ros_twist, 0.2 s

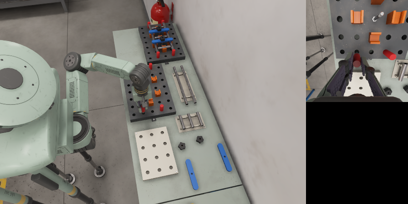R 526 133 100, 0 -1 -100, 100 0 0, 18. Base. Camera 462 -431 1006, 11 54 -84, 98 -20 0

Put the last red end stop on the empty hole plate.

twist: {linear: {x: -0.001, y: 0.012, z: -0.041}, angular: {x: 0.00, y: 0.00, z: 0.00}}
gripper: {position: 0.000}
cmd_vel: {linear: {x: 0.000, y: 0.000}, angular: {z: 0.00}}
